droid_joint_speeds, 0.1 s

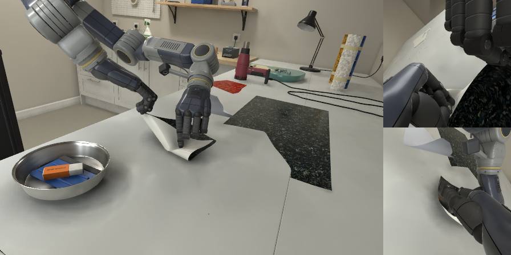R joints -61 96 106 86 -55 -68 -88, 532 39 68, 3 4 -100, 62 78 6, 0, tips 64 95 80, 23 79 104, 5 85 110, -13 79 106, -32 69 92. L joints 10 68 -43 27 87 -70 -75, 676 66 21, 6 -22 -97, -29 93 -23, 0, tips 21 -44 80, 18 -46 124, 6 -43 75, -10 -40 66, -22 -39 60. Torso joints 593. Camera 897 -363 282, -39 83 -41, 88 46 9

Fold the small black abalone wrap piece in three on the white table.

[0.12, -0.12, -0.01, -0.36, -0.11, 0.01, 0.08, 1.00, 0.000, 0.000, 0.000, -0.001, -0.051, -0.041, 0.001, -0.027, -0.035, -0.010, 0.038, -0.001, -0.002, 0.025, -0.004, -0.01, 0.01, 0.00, -0.03, 0.00, 0.00, -0.02, 1.00, 0.000, 0.000, 0.000, 0.000, 0.000, 0.000, 0.000, 0.000, 0.000, 0.000, 0.000, 0.000, 0.000, 0.000, 0.000, 0.000]
